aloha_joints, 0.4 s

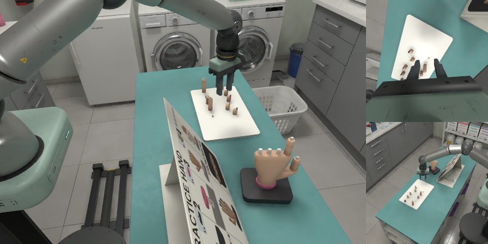R joints -19 55 4 65 -4 60 83, 656 242 156, 0 0 -100, -86 -51 1, 36. Torso joints 593. Base. Camera 448 -473 623, 6 77 -64, 99 -12 -5
[-0.337, 0.962, 0.073, 1.142, -0.072, 1.045, 1.452, 0.33, 0.593, 0.000, 0.000, 0.000]

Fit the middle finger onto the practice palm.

[-0.524, 1.056, -0.029, 1.049, 0.024, 1.037, 1.960, 0.33, 0.593, 0.000, 0.000, 0.000]
